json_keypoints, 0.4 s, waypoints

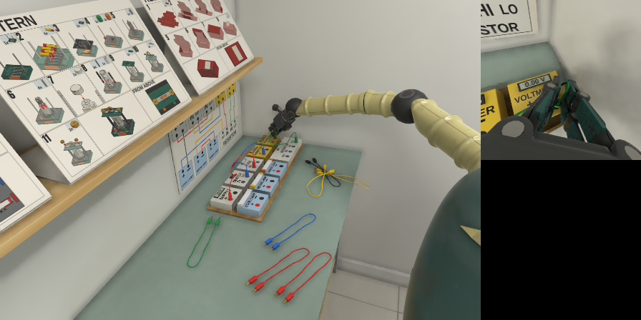R 1133 -458 902, 68 -10 -73, -17 -99 -2, 11. Base. Camera 14 616 1647, 69 -52 -51, -63 -77 -6
{"arm": {"points": [1051.8, -446.0, 989.9, 1135.4, -442.4, 902.5, 1130.2, -473.0, 901.8]}, "base": [0.0, 0.0, 0.000]}

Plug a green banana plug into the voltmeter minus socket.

{"arm": {"points": [1051.6, -468.9, 991.2, 1131.3, -445.3, 904.1, 1134.1, -465.3, 903.6]}}
